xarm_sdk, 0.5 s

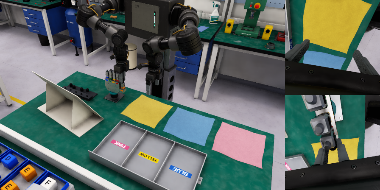R 380 14 167, 0 0 -100, -98 -17 0, 21. L 350 237 182, 0 -1 -100, -98 -18 0, 110. Base. Camera 1250 853 924, -64 -49 -59, -62 79 1
right.set_servo_cartesian([379.9, 14.2, 167.4, 179.9, 0.2, -80.0])
right.set_gripper_position(163)
left.set_servo_cartesian([350.5, 236.8, 182.3, 180.0, -0.3, -79.9])
left.set_gripper_position(850)
base.move(0.0, 0.0, 0.0)

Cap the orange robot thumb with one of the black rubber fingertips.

right.set_servo_cartesian([381.0, 14.4, 166.1, 180.0, 0.3, -80.0])
right.set_gripper_position(112)
left.set_servo_cartesian([350.8, 236.5, 182.3, 179.9, -0.3, -79.9])
